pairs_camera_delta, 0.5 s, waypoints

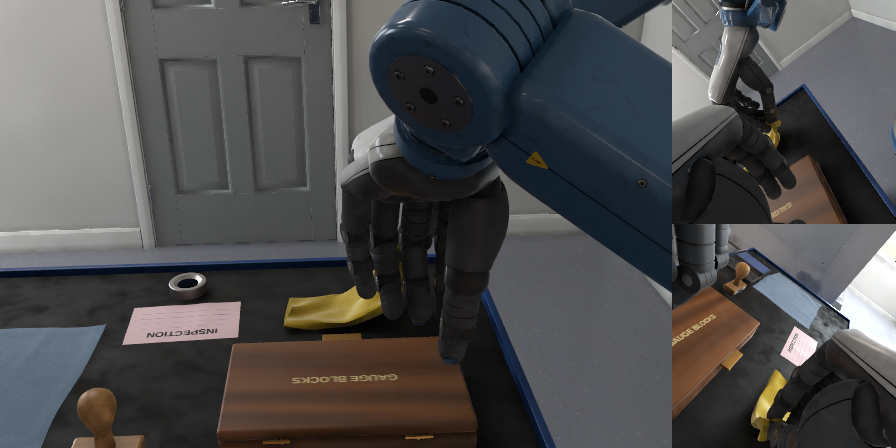R 72 36 799, 0 93 37, -99 3 -10, 0, tips 22 62 174, 30 80 178, 5 76 176, -17 74 172, -39 77 155. L 89 77 583, 3 91 42, 6 42 -91, 36, tips 21 -38 176, 30 -95 178, 6 -95 178, -18 -96 173, -39 -99 155. Camera 453, -2 -90 -43

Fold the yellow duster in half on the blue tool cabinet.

R: position x=-12 y=-73 z=-36 rotation rx=+0.1 ry=+0.0 rz=-0.3 thumb thumb_x=+1 thumb_y=+15 thumb_z=-6 index index_x=-1 index_y=-14 index_z=-5 middle middle_x=+0 middle_y=-4 middle_z=-2 ring ring_x=+0 ring_y=+0 ring_z=+0 little little_x=+1 little_y=-1 little_z=+0 | L: position x=+0 y=+0 z=+0 grip=+1 thumb thumb_x=+0 thumb_y=+1 thumb_z=+0 index index_x=+0 index_y=+0 index_z=+0 middle middle_x=+0 middle_y=+0 middle_z=+0 ring ring_x=+0 ring_y=+0 ring_z=+0 little little_x=+0 little_y=+0 little_z=+0
